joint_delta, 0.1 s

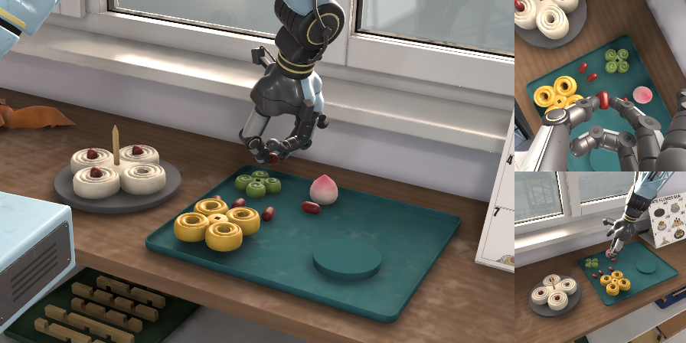R joints 34 38 15 108 20 30 -2, 704 -169 137, 21 27 -94, 79 -62 0, 14, tips 0 -13 176, 30 124 157, 0 25 180, -30 -25 119. Torso joints 522. Camera -548 -597 716, 85 31 -42, 35 -94 2

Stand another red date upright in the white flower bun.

R426488463488405524603486t500504499i500500500m500494498r500500500
